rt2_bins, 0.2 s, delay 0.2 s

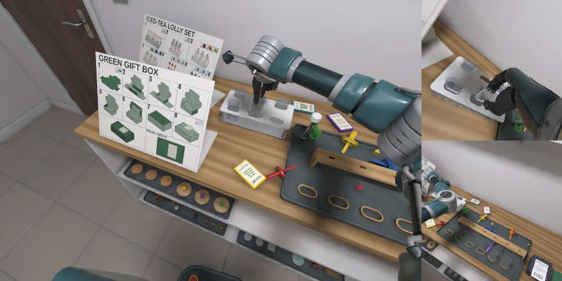R 676 -12 1022, -1 -5 -100, 98 -18 0, 23, tips 15 24 124, 23 61 126, 6 62 125, -10 43 56, -22 41 51. Base. Head 15 52. Camera 128 17 1444, 59 16 -79, 25 -97 0

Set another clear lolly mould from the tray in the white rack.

0 128 128 123 128 128 128 232 128 128 128 128 128 128 128 128 128 128 128 128 128 128 128 128 128 128 128 128
